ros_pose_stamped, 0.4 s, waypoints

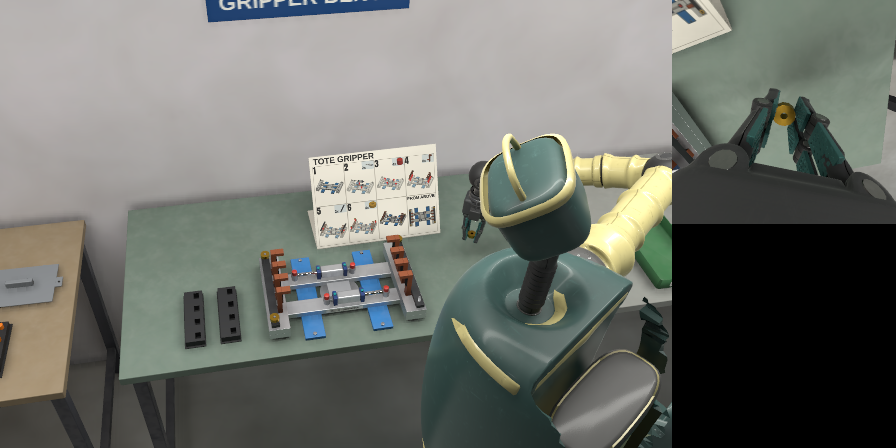R 534 -622 114, 1 -2 -100, -91 -41 0, 23. Base. Camera -256 759 1568, 52 -51 -68, -69 -72 2
pose: {position: {x: 0.5343, y: -0.6218, z: 0.1136}, orientation: {x: 0.839, y: -0.544, z: 0.006, w: 0.005}}
gripper: {position: 0.0227}
base: {forward: 0.0000, left: 0.0000, turn_left: 0.000}

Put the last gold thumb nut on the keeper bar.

pose: {position: {x: 0.4879, y: -0.5198, z: 0.1252}, orientation: {x: 0.987, y: -0.161, z: -0.002, w: 0.005}}
gripper: {position: 0.0148}
base: {forward: -0.0004, left: 0.0000, turn_left: 0.000}
